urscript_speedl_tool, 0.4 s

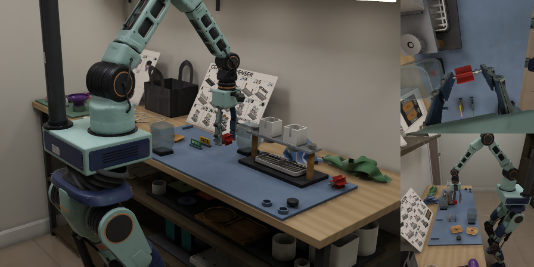R 98 573 1761, 0 100 0, -66 1 -75, 71. Base. Camera 669, 0 30 95, 100 -1 0

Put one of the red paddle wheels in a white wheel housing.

speedl(in_tool([0.011, 0.019, -0.155, -0.02, -0.01, -0.62]), a=5)
rq_move(144)
set_base([0.000, 0.000, 0.000])
